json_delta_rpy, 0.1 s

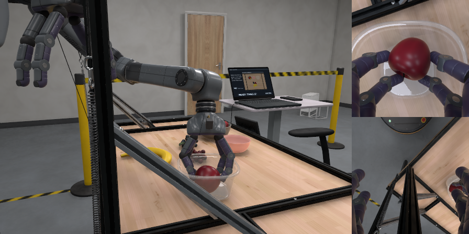R 452 31 348, 0 0 -100, 0 100 0, 151, tips 22 -87 176, 22 87 176, -22 87 176, -22 -87 176. L 633 308 56, 14 -30 -94, -91 -42 0, 63, tips 23 40 175, 22 -42 175, -22 -21 175, -22 23 175. Camera 858 -335 374, -44 87 -22, 90 44 -1

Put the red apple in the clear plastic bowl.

{"left": {"position": {"x": 0.2, "y": -0.2, "z": -2.6}, "grip": 0.32, "middle": {"middle_x": 1.0, "middle_y": -0.7, "middle_z": 0.5}}}
